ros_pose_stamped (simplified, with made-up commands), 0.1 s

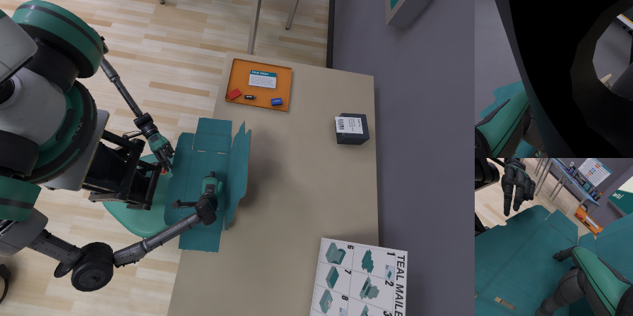R 443 -31 797, 0 1 -100, -8 100 1, 96, tips 15 -12 123, 24 103 125, 6 107 125, -10 40 66, -21 39 60. L 254 41 802, 57 -59 -57, -40 40 -82, 62, tips 15 -8 125, 23 -85 125, 6 -85 125, -10 -40 66, -21 -39 60. Base. Camera 538 -208 1756, -1 33 -94, 98 17 5
right_pose: {position: {x: 0.4428, y: -0.0315, z: 0.7969}, orientation: {x: 0.040, y: -0.999, z: -0.003, w: 0.000}}
right_gripper: {position: 0.0960}
right_thumb: {thumb_x: 0.0150, thumb_y: -0.0124, thumb_z: 0.1229}
right_index: {index_x: 0.0236, index_y: 0.1034, index_z: 0.1251}
right_middle: {middle_x: 0.0062, middle_y: 0.1066, middle_z: 0.1255}
right_ring: {ring_x: -0.0099, ring_y: 0.0399, ring_z: 0.0662}
right_little: {little_x: -0.0214, little_y: 0.0395, little_z: 0.0600}
left_pose: {position: {x: 0.2542, y: 0.0406, z: 0.8017}, orientation: {x: -0.336, y: 0.819, z: -0.432, w: 0.172}}
left_gripper: {position: 0.0618}
left_thumb: {thumb_x: 0.0146, thumb_y: -0.0081, thumb_z: 0.1245}
left_index: {index_x: 0.0233, index_y: -0.0849, index_z: 0.1253}
left_middle: {middle_x: 0.0060, middle_y: -0.0850, middle_z: 0.1250}
left_ring: {ring_x: -0.0104, ring_y: -0.0404, ring_z: 0.0663}
left_little: {little_x: -0.0215, little_y: -0.0388, little_z: 0.0600}
base: {forward: 0.0000, left: 0.0000, turn_left: 0.000}

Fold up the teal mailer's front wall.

right_pose: {position: {x: 0.4426, y: -0.0315, z: 0.7862}, orientation: {x: 0.040, y: -0.999, z: -0.002, w: -0.001}}
right_thumb: {thumb_x: 0.0156, thumb_y: -0.0123, thumb_z: 0.1232}
right_index: {index_x: 0.0239, index_y: 0.1060, index_z: 0.1240}
right_middle: {middle_x: 0.0060, middle_y: 0.1064, middle_z: 0.1256}
right_ring: {ring_x: -0.0100, ring_y: 0.0400, ring_z: 0.0667}
right_little: {little_x: -0.0208, little_y: 0.0392, little_z: 0.0604}
left_pose: {position: {x: 0.2575, y: 0.0395, z: 0.7992}, orientation: {x: -0.336, y: 0.820, z: -0.431, w: 0.172}}
left_gripper: {position: 0.0623}
left_thumb: {thumb_x: 0.0145, thumb_y: -0.0078, thumb_z: 0.1245}
left_index: {index_x: 0.0233, index_y: -0.0851, index_z: 0.1253}
left_middle: {middle_x: 0.0060, middle_y: -0.0852, middle_z: 0.1250}
left_ring: {ring_x: -0.0105, ring_y: -0.0404, ring_z: 0.0662}
left_little: {little_x: -0.0210, little_y: -0.0388, little_z: 0.0603}
base: {forward: -0.0001, left: -0.0001, turn_left: 0.000}
